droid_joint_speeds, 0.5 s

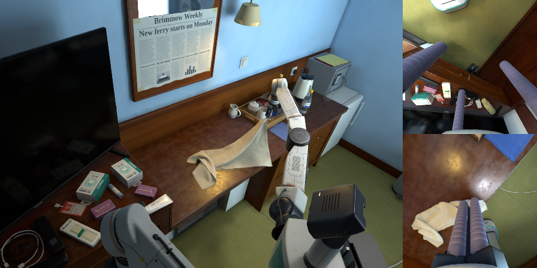R joints 46 116 126 31 65 112 -60, 39 -1012 276, 0 -20 -98, -81 -58 12, 9. L joints 152 21 51 71 10 -129 82, 574 147 482, 0 0 -100, 0 100 0, 116. Torso joints 650. Camera 453 425 1205, 0 -78 -62, -99 -7 9

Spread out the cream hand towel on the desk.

[0.03, -0.17, 0.24, 0.02, -0.10, -0.34, 0.86, 0.96, 0.00, 0.00, 0.00, 0.00, 0.00, 0.00, 0.00, 0.00, 0.000]
